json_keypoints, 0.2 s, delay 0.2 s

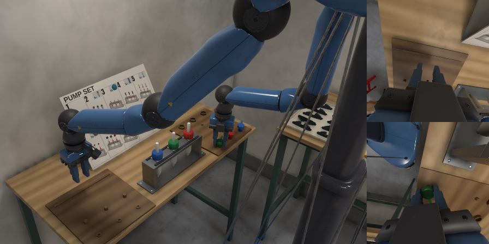R 374 -146 836, 0 0 -100, 90 43 0, 30. L 573 394 887, 0 0 -100, 0 -100 0, 30. Base. Camera -261 859 1710, 53 -64 -55, -76 -65 2
{"right": {"points": [373.9, -146.3, 955.8, 351.0, -157.3, 835.9, 396.5, -135.6, 835.8]}, "left": {"points": [572.9, 394.5, 1007.5, 573.0, 369.5, 887.5, 573.2, 419.1, 887.4]}, "base": [0.0, 0.0, 0.000]}

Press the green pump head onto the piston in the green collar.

{"right": {"points": [374.3, -146.3, 990.2, 356.0, -155.1, 870.2, 392.7, -137.6, 870.2]}, "left": {"points": [572.7, 394.5, 1007.4, 573.0, 369.5, 887.5, 573.2, 419.1, 887.4]}, "base": [0.0, -0.1, 0.000]}
